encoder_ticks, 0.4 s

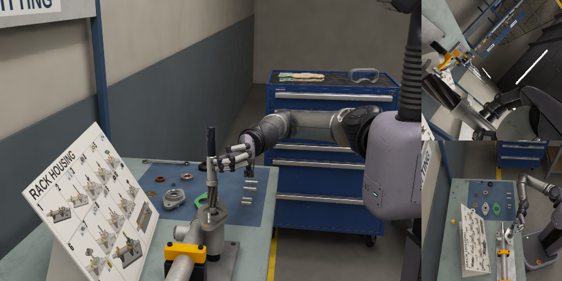R joints 64 64 118 137 -160 -17 -17, 475 2 240, 95 29 -5, -28 95 16, 14, tips 13 22 104, 22 47 105, 6 49 106, -8 36 47. Torso joints 732. Base. Camera 593 850 572, -12 -94 -31, -99 13 -1
2780,2781,3386,3601,231,1852,1850,14,13,22,104,22,47,105,6,49,106,-8,36,47,732,0,0,2048

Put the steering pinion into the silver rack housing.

2725,2776,3424,3604,239,1854,1816,0,18,52,91,16,30,96,5,37,100,-8,36,46,731,0,0,2048
